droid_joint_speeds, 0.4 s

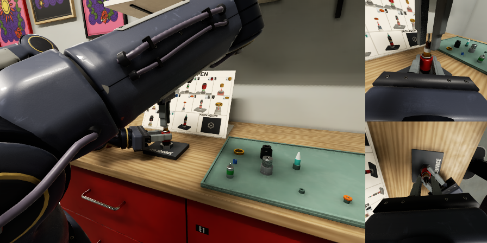R joints 16 59 59 79 -64 85 -50, 542 -98 111, 0 0 -100, -98 -17 0, 24. L joints -1 70 17 109 153 62 -29, 543 -99 61, 73 -68 -9, -68 -73 0, 29. Torso joints 531. Base. Camera 16 -403 288, 87 40 -29, 41 -91 -3

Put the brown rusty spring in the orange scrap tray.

[0.00, 0.00, 0.00, -0.01, 0.00, 0.00, -0.01, 0.81, 0.00, 0.00, 0.00, 0.00, 0.00, 0.00, 0.00, 1.00, 0.000, 0.000, 0.000, 0.000]
